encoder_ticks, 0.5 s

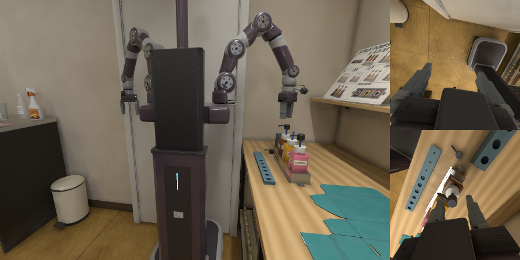R joints 80 15 18 116 0 30 -124, 113 -510 243, 0 0 -100, 69 -72 0, 46. L joints 61 -2 43 110 0 30 -61, 198 442 231, 0 0 -100, 0 -100 0, 94. Torso joints 772. Base. Camera -907 -223 394, 95 19 -23, 19 -98 -1
2964,2223,2253,3370,2044,2395,640,46,2748,2026,2532,3295,2047,2387,1349,94,772,0,0,2048

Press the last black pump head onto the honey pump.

2892,2211,2258,3373,2045,2396,1308,46,2748,2027,2532,3295,2047,2387,1349,94,772,0,0,2048
